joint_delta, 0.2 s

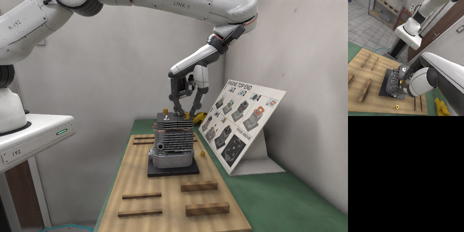R joints -11 52 52 -52 147 132, 626 122 1006, 0 1 -100, -100 0 0, 3, tips 22 49 176, 23 83 178, 10 64 89, -14 60 80, -31 59 72. Torso joints 548. Base. Camera 686 -410 1144, -18 94 -28, 98 18 -1

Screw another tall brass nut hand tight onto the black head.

R457485526390487327503t500497500i500502500m500500500r500501500l501500500 B500500500
